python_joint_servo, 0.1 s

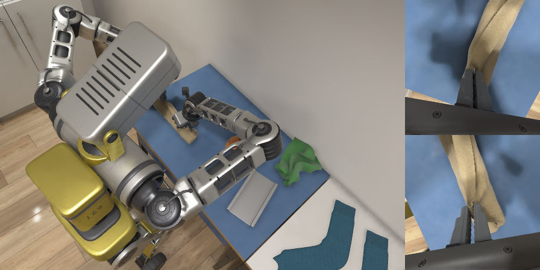R joints 105 15 -118 107 -83 48 13, 380 30 866, 4 27 -96, 96 -26 -3, 7. L joints 103 53 -120 107 -76 57 -39, 421 190 857, -1 -28 -96, -100 -7 3, 2. Torso joints 370. Base. Camera -84 -361 1789, 45 28 -85, 67 -73 11
right.servo_j([1.840, 0.265, -2.055, 1.866, -1.454, 0.834, 0.220])
right.gripper.move(0.007)
left.servo_j([1.801, 0.917, -2.092, 1.870, -1.321, 1.003, -0.681])
left.gripper.move(0.002)
torso.move(0.370)
base.move(0.000, 0.000, 0.000)

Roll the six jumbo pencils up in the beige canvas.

right.servo_j([1.828, 0.271, -2.050, 1.861, -1.443, 0.835, 0.052])
right.gripper.move(0.006)
left.servo_j([1.785, 0.917, -2.077, 1.868, -1.324, 1.016, -0.833])
left.gripper.move(0.000)
torso.move(0.371)
